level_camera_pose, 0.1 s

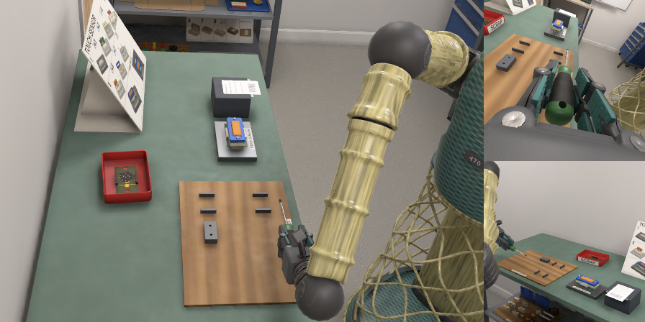R 201 935 892, -10 35 93, 99 0 11, 30. Base. Camera 1066, 6 63 77, 100 -10 0
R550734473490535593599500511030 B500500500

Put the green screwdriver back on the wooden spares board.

R550734473490535593599500511020
